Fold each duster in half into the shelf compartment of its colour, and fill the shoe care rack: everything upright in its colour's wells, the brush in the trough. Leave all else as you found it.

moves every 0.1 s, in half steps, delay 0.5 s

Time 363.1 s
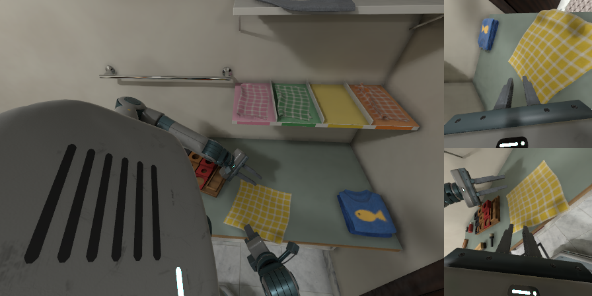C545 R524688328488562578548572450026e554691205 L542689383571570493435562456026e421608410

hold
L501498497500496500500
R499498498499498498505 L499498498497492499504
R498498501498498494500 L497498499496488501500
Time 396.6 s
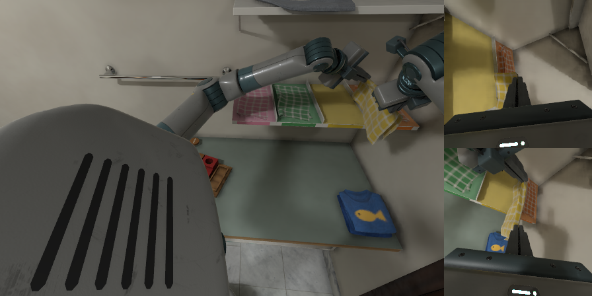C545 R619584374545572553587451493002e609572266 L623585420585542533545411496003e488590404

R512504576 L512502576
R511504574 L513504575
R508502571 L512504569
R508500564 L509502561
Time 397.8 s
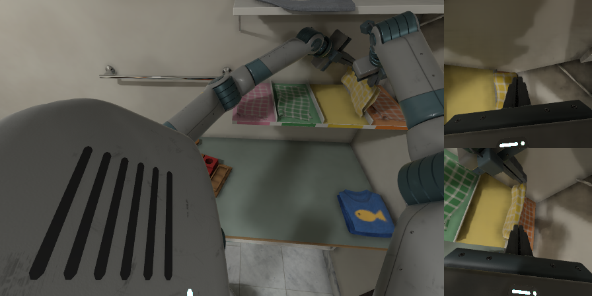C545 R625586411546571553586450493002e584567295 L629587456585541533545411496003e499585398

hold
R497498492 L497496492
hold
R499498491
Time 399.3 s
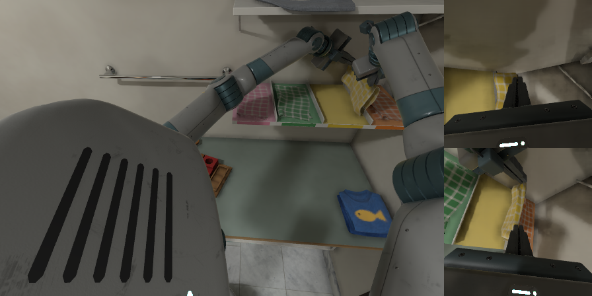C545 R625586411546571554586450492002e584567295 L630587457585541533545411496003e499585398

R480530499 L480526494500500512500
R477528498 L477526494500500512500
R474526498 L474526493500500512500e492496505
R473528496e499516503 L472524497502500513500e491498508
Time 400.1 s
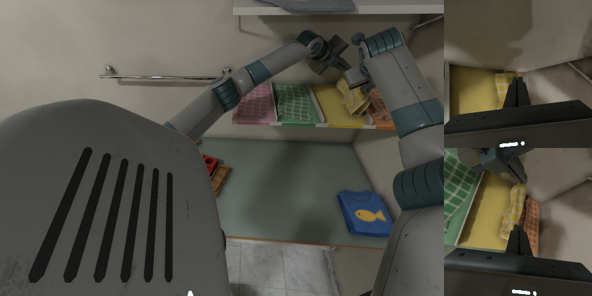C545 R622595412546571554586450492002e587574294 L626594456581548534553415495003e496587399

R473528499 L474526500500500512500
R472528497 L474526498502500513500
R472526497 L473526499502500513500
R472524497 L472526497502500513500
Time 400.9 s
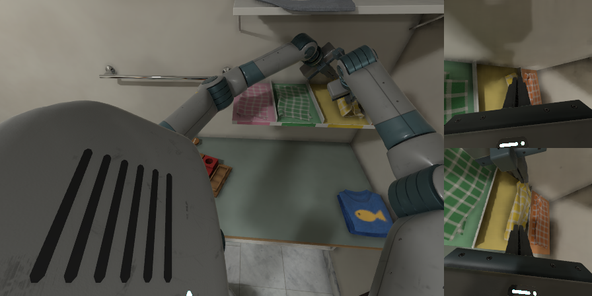C545 R613605412546571553586450493002e588580294 L617604456573559534564424494003e491588402

R473520496 L473520499502500513500
R476518497 L474518498500500512500
R480514499 L481514496501500509500
R486508500 L485510495500500507500
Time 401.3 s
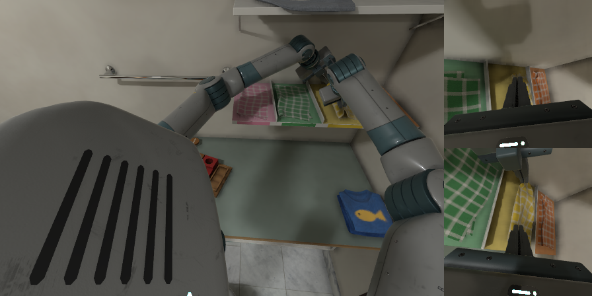C545 R608610413546571553586450493002e588583294 L612609457568564535570429494003e489589403

R492504498
hold
hold
hold
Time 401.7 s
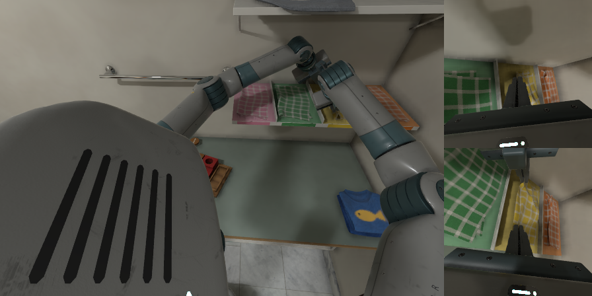C545 R603613413546571553586450493002e587585295 L608613457563569535575434493003e488589404

L498496497
hold
hold
hold
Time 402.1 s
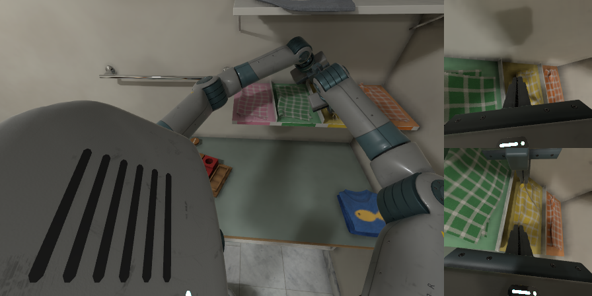C545 R602614413546571553586450493002e587586295 L606614457562570535577436493003e487589404

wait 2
R499498498501500497500 L498498497502500499500
L497498495501500497500
R496498498501500494500 L495496496499500496500
R493496497500500493500 L495496496499500496500
R491496497501500490500 L495496496500502493500
R492496498501500490500 L493496497500502493500
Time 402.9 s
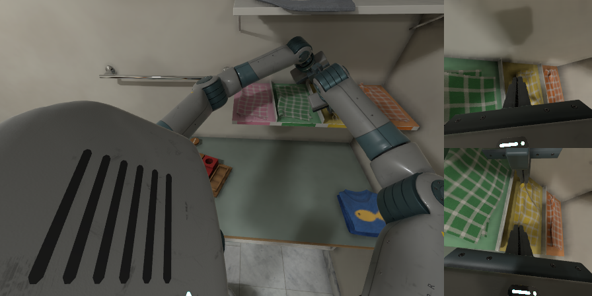C545 R602614413546571553586450493002e587586295 L606614457562570535577436493003e487589404

R493496497501500490500 L492496498500502493500
R494498499499500491500 L492496496500500493500
R496498498500500493500 L493498497
R496496498499500496524 L495496496499500496519
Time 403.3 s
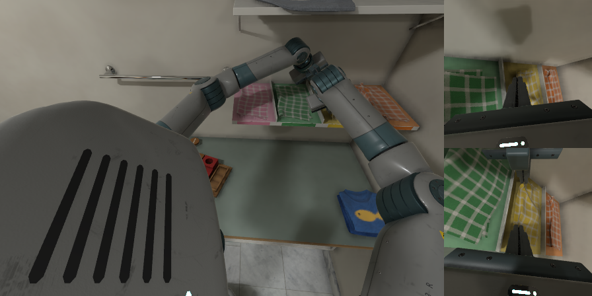C545 R601614413549569553584446493002e586586296 L606614457564569535575434493003e485590405

R498492497 L496492498
R499488496 L499490496
hold
R499492496
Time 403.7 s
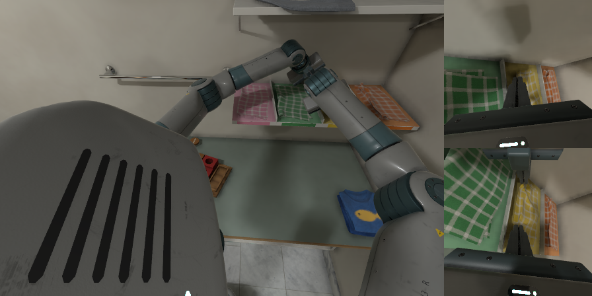C545 R600614414552567553581442493002e586586296 L604614457567566535572431493003e482592407

hold
L498494497
R493490493 L493488493501500497500
R488482489 L488480489501500494500
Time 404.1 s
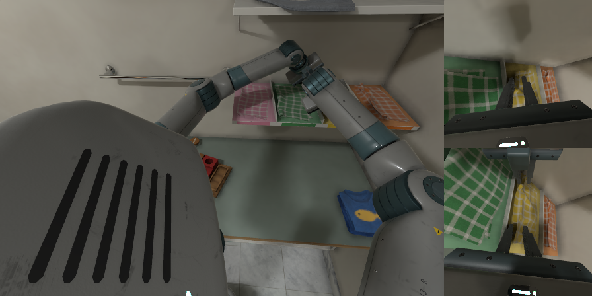C545 R600613414553566553581441493026e585585297 L604613457568565534571430493022e481592407

R482470483e499484498 L483474485501500494500e479496504
R477466479e501478497 L480468480500500493500e476494507
R476462475 L478464474499500491500
R475460469 L476464468499500491500
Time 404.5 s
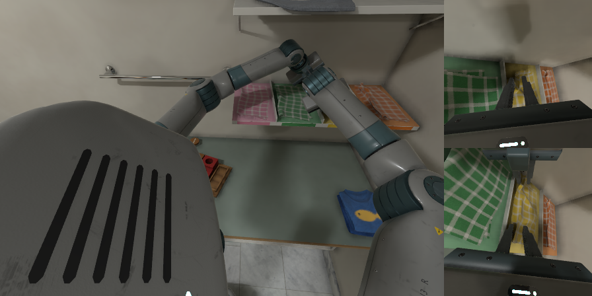C545 R600613414553566553581441493026e585585297 L604613457568565534571430493022e481592407

R476464460 L476468460498500489500
R479468454 L476472453500502488500
R483474449 L478476448500502488500
R483480449 L482480447499500491500
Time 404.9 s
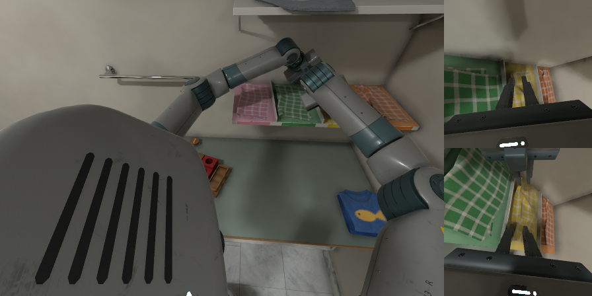C545 R597608411553566553580441493026e586581296 L601608455570562535568427493022e475591409

R489486462 L488486460498500494500
hold
L497498492
hold
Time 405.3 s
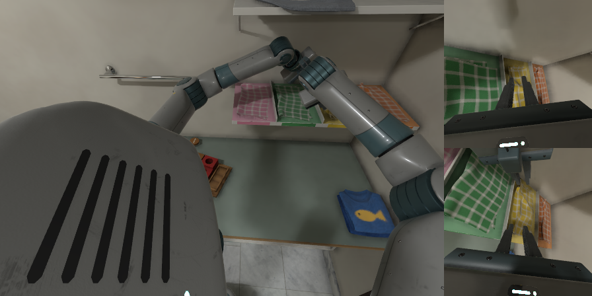C545 R593602404553566553581441493026e590579292 L597603448574557534563423493022e468593411

hold
hold
hold
hold
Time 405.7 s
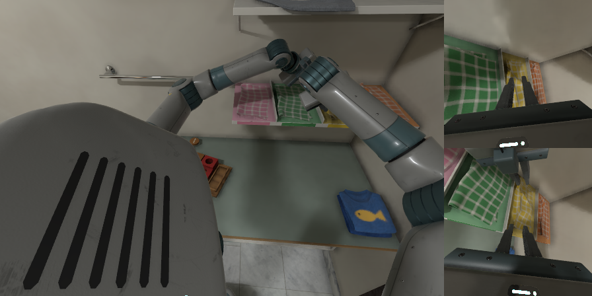C545 R592601400553566553581441493026e592578290 L596602443576556534561421494022e465594411

L501496497
hold
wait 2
R501498497503502501500 L501496497503502501500
R503498498504504502503 L499498498505502504503
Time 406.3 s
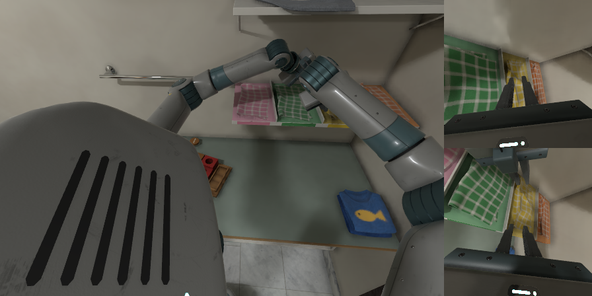C545 R592601400553566553581441493026e592578290 L595602444576556534561421494022e465594411

R508500502506504506500 L498498501508504509500
R513498501507506507496 L495498503510504512494
R518500502509508511500 L496498505514506515500
R518500502510510512500 L496500505517506515500
R521502503512510514500 L496500505518506517500e515480497
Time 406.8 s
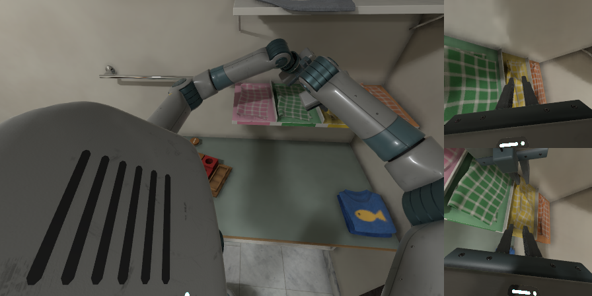C545 R592601400553566553581442491026e592579290 L596602444576556534561421493025e465594411

R521502503512510514496 L494500506518506517497
R522502505512510514500 L494498506517508518500
R519502504512510514500 L494498506517508518500
R519500504512510514500 L494500506517508518500
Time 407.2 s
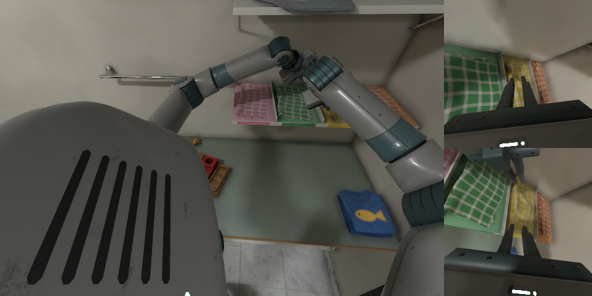C545 R595601401552566554583447485022e592580290 L595602445572559536567427485019e467591411

R519502504510510512497 L494500506519506518497
R521500503510510512500 L494498506519506518500
R521498503512508514500 L494498506518506517500
R521498503512510514500 L496500508517508518500
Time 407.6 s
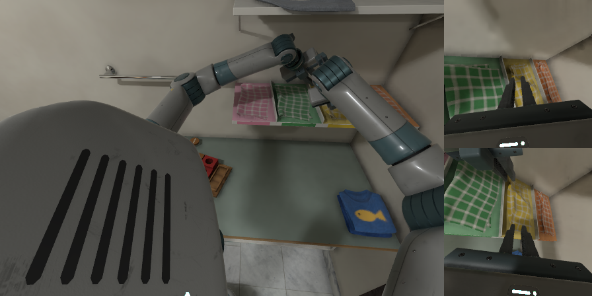C545 R598602402549567555586455477018e593583289 L594603447568562539573436475016e469588411

R521500503512510514496 L496498508517508518497
R519500504512510514500 L497498507519508518507
R519500504513510513500 L494498506519506518500
R521500503513510513500 L494498506518506517500
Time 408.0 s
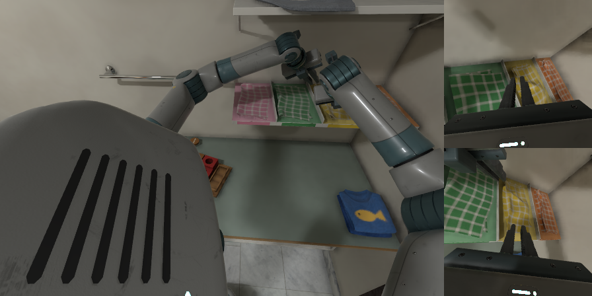C545 R602603404547568556588464469015e594585289 L593603449563565543578448465013e471585410

R521498503512510514500 L496498508518506517500
R521498503510510512500 L496498508518506517500
R520500506510510512497 L496498508517508518503
R520502506512510514500e502508499 L496498508517508518503e514484493
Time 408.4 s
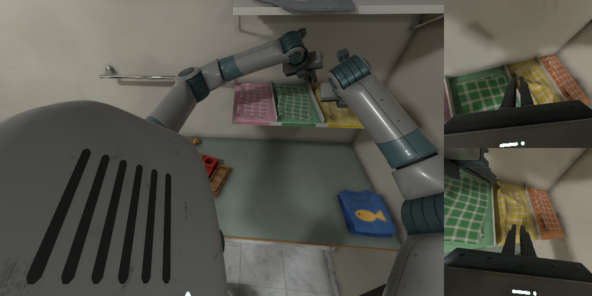C545 R605603405545568558589474462011e595587288 L593603450558567547581461457010e473583409

R522502505512510514496 L495500511518506520494
R525504505512508514500 L495504511518504520500
R528508506511506517500 L496508512516504521500
R529514507511506517500 L495514515514502522500
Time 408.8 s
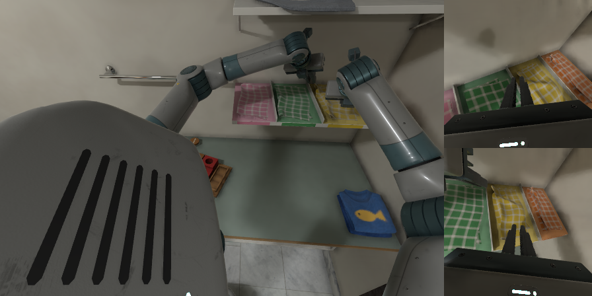C545 R609603406543567560588484455011e595589288 L592604452553567552583474450013e475581409

R530518509510504519495 L497516517513500523495
R529520512510504519500 L497520517513500523500
R532522512510504519500 L495520518513500523500
R534520511509504518500 L497520517513500523500
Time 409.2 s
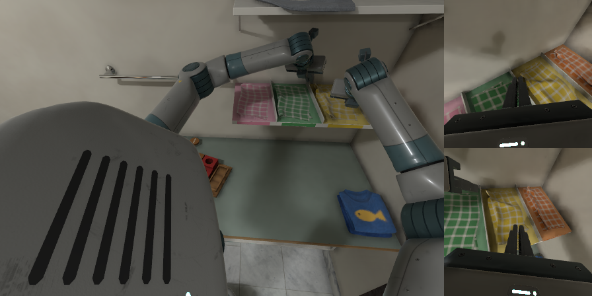C545 R613604408540567562586495450004e596590287 L591605455547567557583489445004e477579408

R533520510509504518500 L497518517513500523500
R532518508509504518500 L497518514512500521500
R528518506508504516500 L496516512512500518500
R521512503506502513500 L497512509509498513500
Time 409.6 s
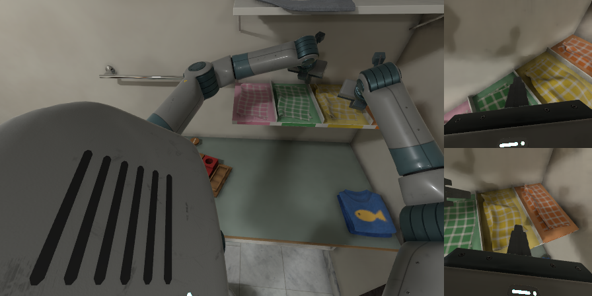C545 R619608410534568565585508448000e596594287 L591608458538569562583504444000e482578406

R514508500504502509500 L497506507507498510500
L497502502
hold
hold
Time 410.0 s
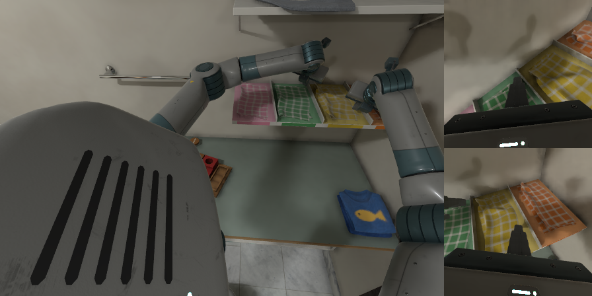C545 R624612413528568568582519446000e595596287 L591612462529569567582518445000e487578403

hold
R499500496 L501500497
R501504494 L501504497
R502506492 L501506497
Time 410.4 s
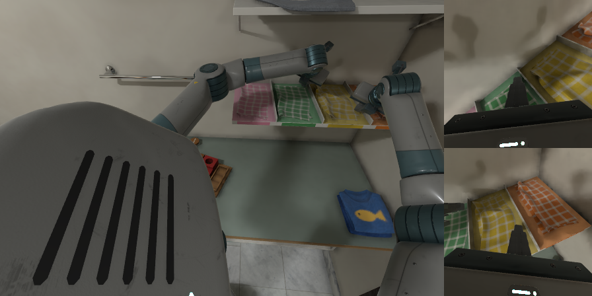C545 R626613413526568569581524446000e595596287 L590613463526568569581524446000e489578403

R502508492 L499504498500502500500
R502506492 L499504498
R500506493 L499504498
R500504493500498500500
R498502494 L498500497
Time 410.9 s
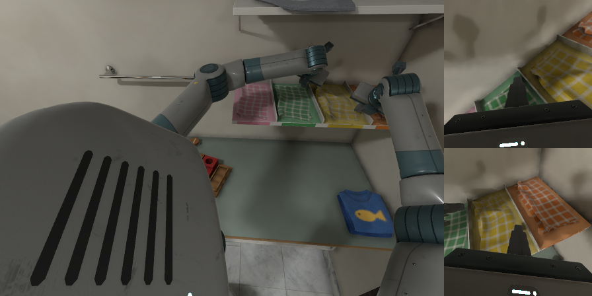C545 R627614413526568568581524446000e595597287 L590614463526568569581524446000e489578403

hold
hold
hold
hold
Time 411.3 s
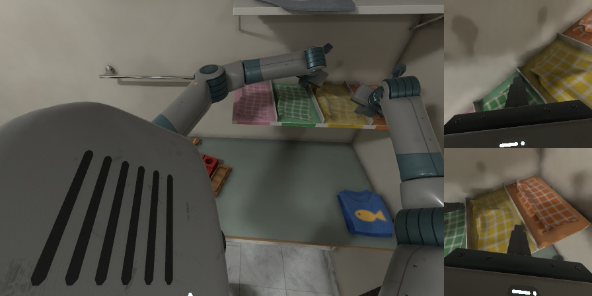C545 R627615412526568569581523446000e596598286 L590615464526568568581523446000e489579403

L499498496
R499500496 L499500496
L499502496
R499502496
R499502496 L501502497
R499504496
L501502497
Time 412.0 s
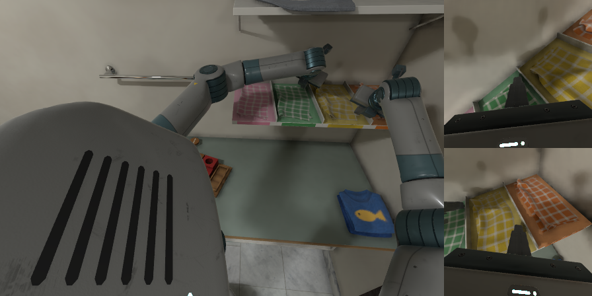C545 R627616412525568569581523447000e596598286 L590616463526568568581523446000e489579403

hold
R499504496 L499502498
R499504491 L496502501
R498502489 L495502503
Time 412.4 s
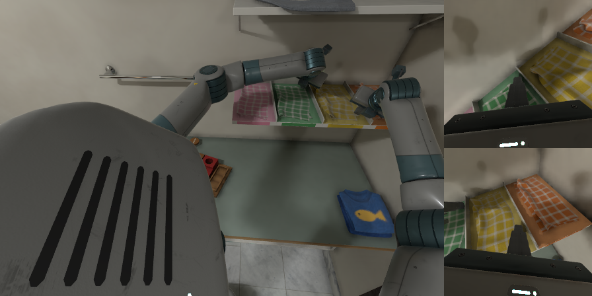C545 R627616412525568569581523447000e596599286 L590616463526568568581523446000e489580403

R497502488 L493502504
R497502488 L492502505
R497502488 L492502505
R498502487 L492502505
R498502487 L492502505
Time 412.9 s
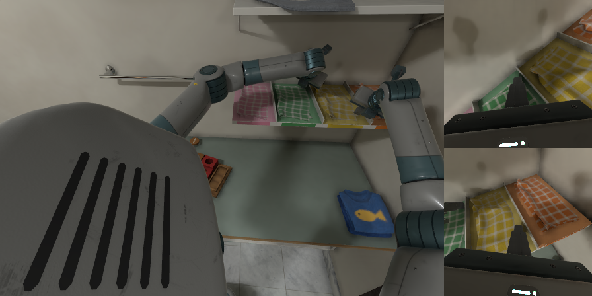C545 R627616412526568569581523447000e597599286 L590616464526568568581523446000e489580403

R498502487 L492502505
R498502487 L492502505
R497502488 L493502504
R497502488 L493502504
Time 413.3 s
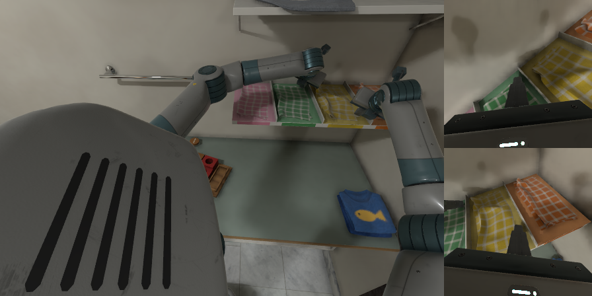C545 R626616410526568569581523447000e598600284 L589616465527568568581523446000e488580404

R497502488 L492502505
R497502488 L492502505
R497502488 L492502505
R498504487 L492502505
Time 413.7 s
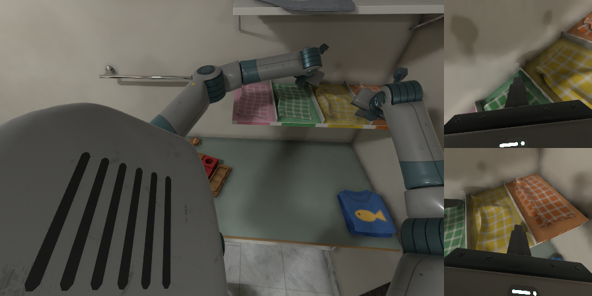C545 R626616409526568569581523447000e599601283 L588616466527568568581523446000e487580404

R500504488
L495502503
hold
R499502496 L497502499
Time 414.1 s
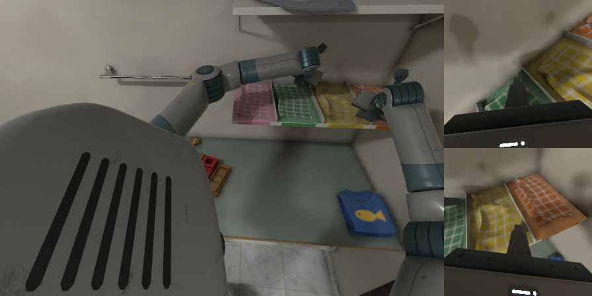C545 R626616407526568569581523447000e600602282 L587616467527568568581523446000e486580404

hold
hold
R499498496 L497496499
R498492497 L497490499
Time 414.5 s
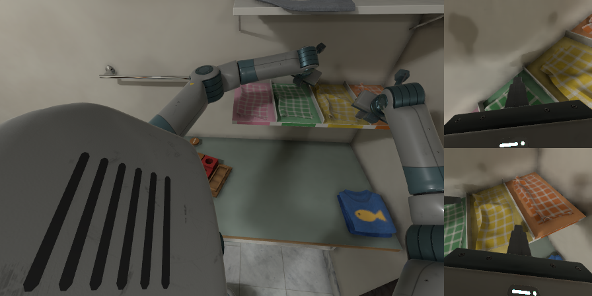C545 R625616406526568569581524447000e600602281 L586616468527568568581523446000e486580405

R498482497 L499480498
R498472497 L499472496
R499466496 L499466496
R498468494 L498468497
R499478496 L498476497
hold
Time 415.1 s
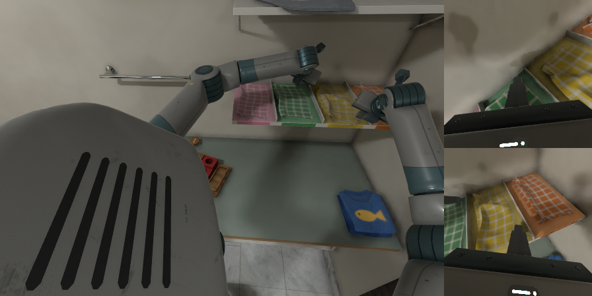C545 R625616406525568569581523447000e600602281 L586616468526568568581523446000e486580404

hold
hold
hold
R495488489 L496490491
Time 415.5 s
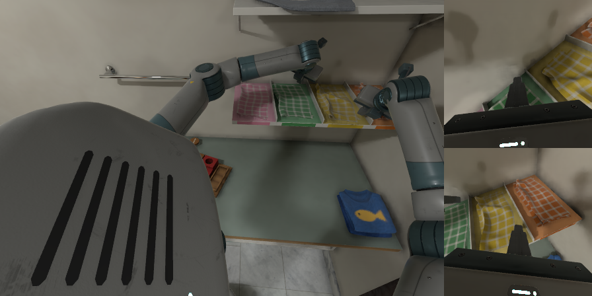C545 R625611406525568569581523447000e600599282 L586611468526568568581523446000e486577404

R491480479 L490480485
R484468465 L481466474501498502500
R479462449 L470458465
R474466431500500500500 L463460458500500500500
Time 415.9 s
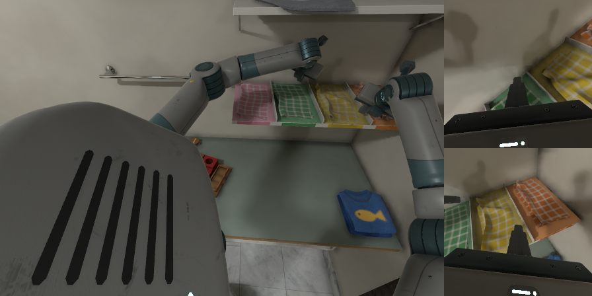C545 R625610406525568569581523447000e600598282 L586610468526568568581523446000e486577404

R473478415497500499500 L455466453499500498500e457488514
R469492406494498499500 L449478455498502497500e452490517
R470502400492496498500 L446488454498502497500
R471510397491496497500 L444496455498502497500
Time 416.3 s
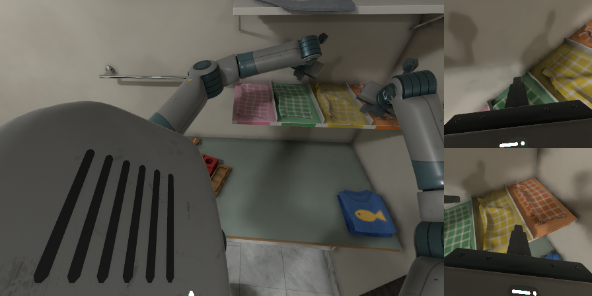C545 R623606402525568569581523447000e602598279 L584606465525568569581524446000e484575405

R471514394491496497500e534520432 L444496455498502497500
R472516392492496498500e533516430 L443498454498504497500
R473518391492496498500 L441498455496504498500
R473522393490496499500 L444496455496504498500
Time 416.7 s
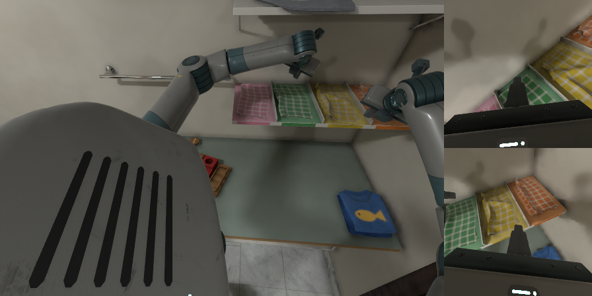C545 R619604387526569568582521447000e609601269 L576602458527568568581522445000e474573408

R472526396489496498500 L448496458498502497500
R474536402489496498500 L452496460498502497500
R476548408488496500500 L457498464e464498504
R474562414488496503500 L461498466
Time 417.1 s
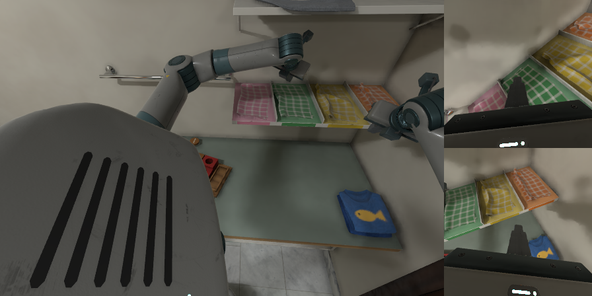C545 R614606369526571565583517448000e615604256 L566601450530568567580520444000e463574411

R474570417486496504500 L465498468497500499500
R475576418485496503500 L466498470496502498500
R476578420487496502500 L467498472
R476576420487496502500 L468498473
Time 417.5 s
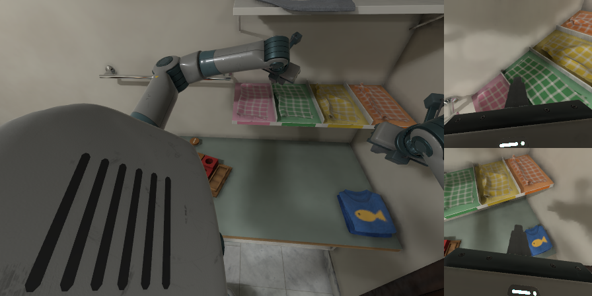C545 R610612352526574562585513448000e618609245 L558601444533568566580518442000e454575412

R477576422487496502500 L468498473499500498500
R479574421487496502500 L469498470
R479574421485496503500 L469500470499502498500
R478574419485496503500 L467500472499502498500
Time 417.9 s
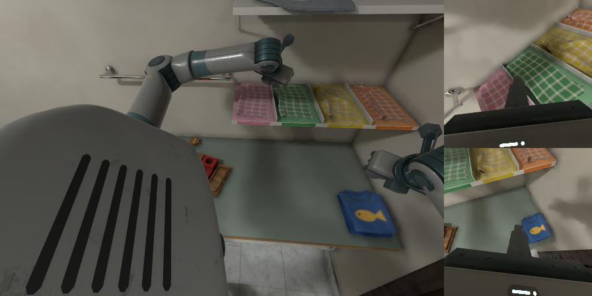C545 R606624339524579556586510449000e620615235 L552601439534568565579516441000e448575413

R475576418488496503500 L467498472
R476576420488496503500 L467496472498500497500
R477578422487496502500 L466494470
R477576424487496502500 L466494470e471496500
